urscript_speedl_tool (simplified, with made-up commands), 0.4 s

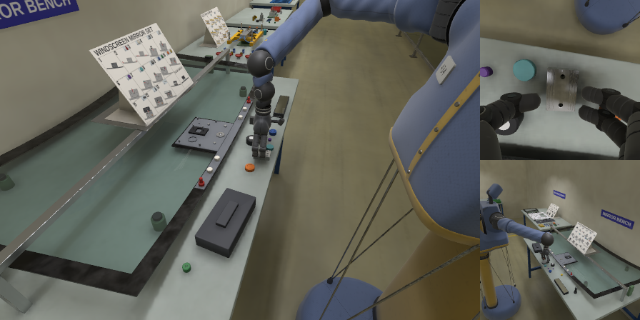R 89 666 890, 0 100 0, -18 0 -98, 55, tips 0 -39 163, 15 39 166, -15 39 166. Base. Camera 701, 0 63 78, 100 0 0

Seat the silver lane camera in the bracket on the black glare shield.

speedl(in_tool([0.000, 0.000, 0.013, 0.00, 0.00, 0.00]), a=5)
rq_move(164)
set_thumb([0.000, 0.000, 0.000])
set_index([0.000, 0.000, 0.000])
set_middle([0.000, 0.000, 0.000])
set_base([0.000, 0.000, 0.000])
